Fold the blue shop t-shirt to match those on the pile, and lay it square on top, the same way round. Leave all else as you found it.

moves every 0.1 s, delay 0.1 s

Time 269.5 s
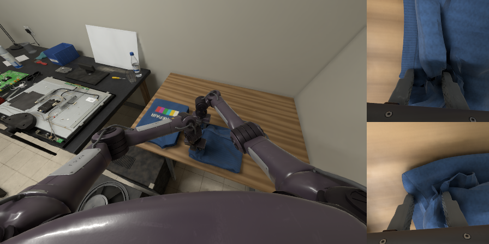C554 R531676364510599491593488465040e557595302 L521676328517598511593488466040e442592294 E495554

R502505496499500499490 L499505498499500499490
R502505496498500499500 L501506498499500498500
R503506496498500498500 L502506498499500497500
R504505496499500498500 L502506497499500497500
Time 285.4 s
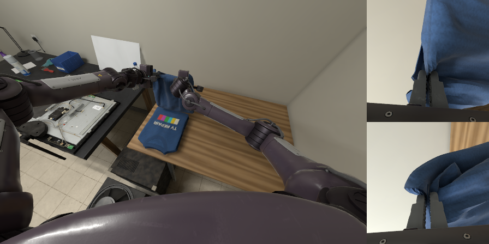C554 R502606402510544589489590458006e569593301 L465606412546543577488589457005e405545293 E495554

R493500513501502500500 L494500516502502500500
R495501512501502500500 L495500515501502500500
R496500511501502500500 L496500513501502500500
R496500509 L496500511
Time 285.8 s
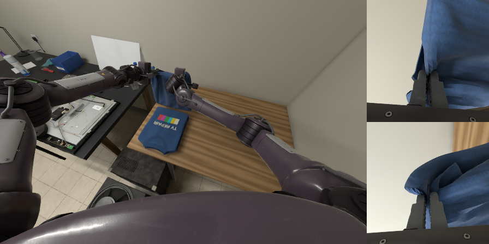C554 R499607409513543590488590459006e562591303 L462607420549542576487590459005e411550296 E495554

R496500507501501501500 L497500509501501500500
R499499503 L499499504
hold
R502498498
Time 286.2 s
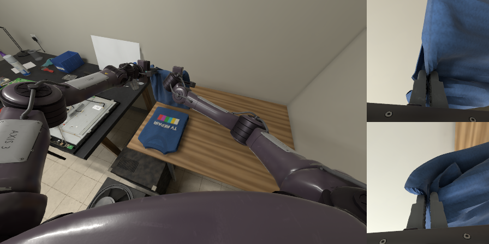C554 R497608413515542590487591460006e557589304 L461608425551541576487590459005e415554298 E495554

hold
L501498498
hold
R502499499
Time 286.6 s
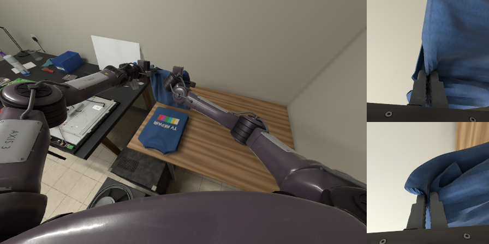C554 R497607413515542590487591460006e557589304 L461607425551541576487591460005e415554298 E495554

R503499499
hold
hold
R502498498500501500500
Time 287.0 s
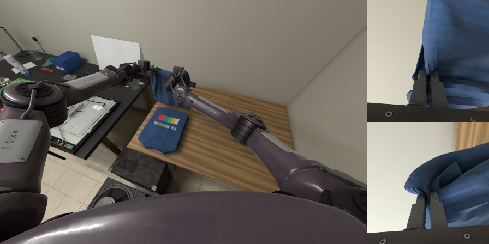C554 R497608413514542590487591460006e557589304 L461608425551541576487591460005e415554298 E495554

hold
hold
hold
hold
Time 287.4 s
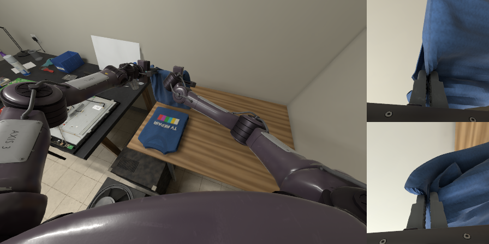C554 R498607413515542589487590459006e557589304 L461608425551541576487591460005e415554298 E495554

hold
hold
hold
hold
hold
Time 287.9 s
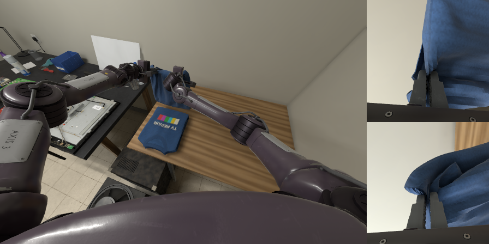C554 R497607413515542589487590459006e557589304 L461608425551541576487591460005e415554298 E495554

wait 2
R502501497 L501500497
R502502496 L501502496
R501503496 L501503495
R501504495 L501504494
